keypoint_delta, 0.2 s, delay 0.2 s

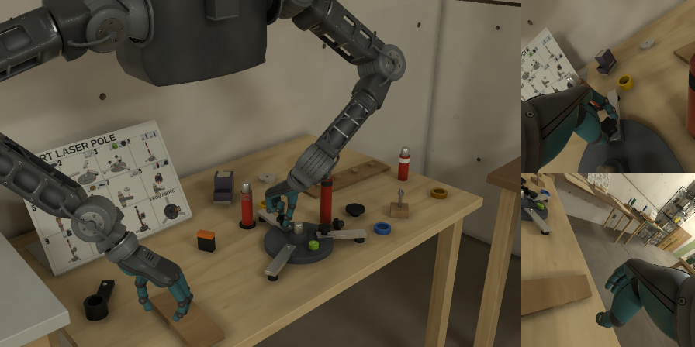R -201 683 867, 0 100 0, 99 0 -16, 48, tips 15 15 124, 21 78 126, 4 78 125, -12 79 121. L 44 756 1325, 0 100 0, 80 0 -60, 8, tips -1 -29 124, 31 -59 125, 7 -44 70, -10 -42 61. Base. Camera 805, -1 42 91, 100 2 0

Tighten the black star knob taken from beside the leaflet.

R499500500505500499496500501t500500500i500500500r500499500 L499501500510500493489499509t510509500i490490500m500500500r500500500
